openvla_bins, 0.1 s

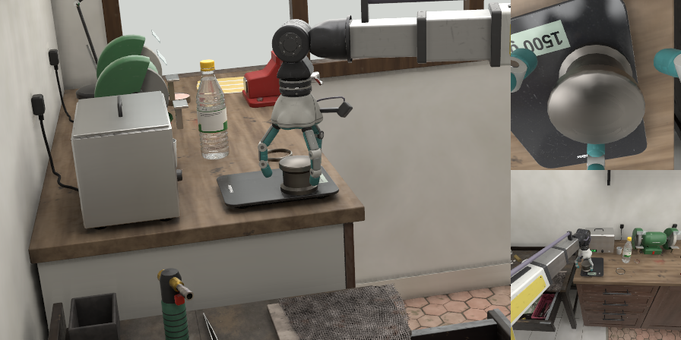R 84 -1 1617, 6 94 32, -59 30 -75, 102, tips 0 -59 146, 51 29 146, -52 30 147. Camera 598, -7 -94 -33

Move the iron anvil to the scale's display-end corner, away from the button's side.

128 128 128 128 128 128 192 128 128 128 128 128 128 128 128 128
